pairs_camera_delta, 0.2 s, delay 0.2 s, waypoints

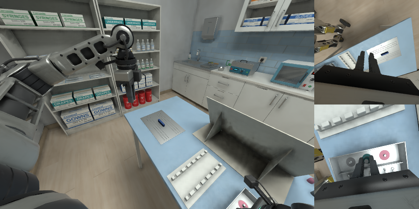R 274 372 352, -15 65 74, 87 -27 41, 17. L -103 -26 426, 0 84 55, 12 -54 83, 14. Base. Camera 534, 0 -83 -55

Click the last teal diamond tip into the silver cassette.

R: position x=+0 y=+6 z=+4 rotation rx=+0.0 ry=+0.5 rz=-0.2 grip=-7 | L: position x=+0 y=+0 z=+0 rotation rx=-0.1 ry=+0.4 rz=+0.3
